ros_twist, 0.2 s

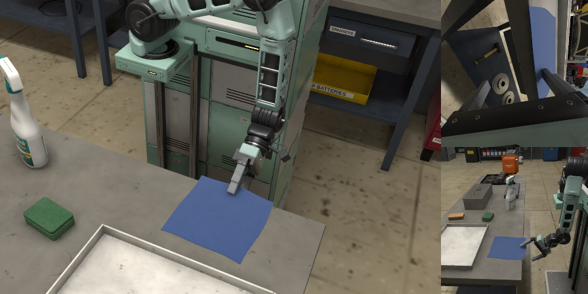R 499 264 863, 82 -4 -57, 57 -2 82, 110. Camera 1282 503 1731, -71 -26 -66, -39 92 5

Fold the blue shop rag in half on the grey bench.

twist: {linear: {x: 0.021, y: 0.000, z: 0.077}, angular: {x: -0.01, y: -0.19, z: -0.03}}
gripper: {position: 0.085}
